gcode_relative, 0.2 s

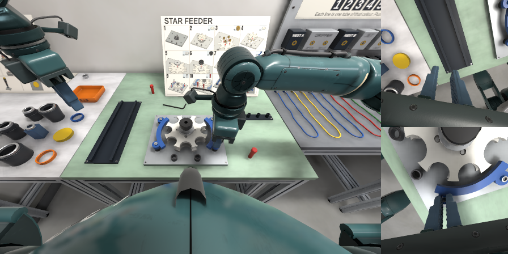R 332 -76 54, 1 2 -100, 99 -14 0, 8. L 372 290 161, -1 -1 -100, -57 -82 1, 22. Base. Head 0 49. Camera 107 0 372, 66 0 -75, 0 -100 0

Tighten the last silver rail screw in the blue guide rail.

T1 G91 G1 X-0.3 Y0.0 Z-0.1 A-0.1 B0.7 C-13.9 S0.0
